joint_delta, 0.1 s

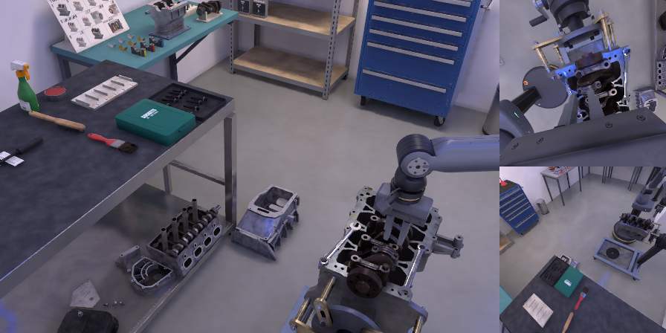R joints -20 38 61 0 81 112, 558 179 1082, 0 0 -100, 100 -5 0, 21. Torso joints 530. Base. Camera 487 1043 1864, 37 -72 -60, -88 -47 2

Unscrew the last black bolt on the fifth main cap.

B501519500
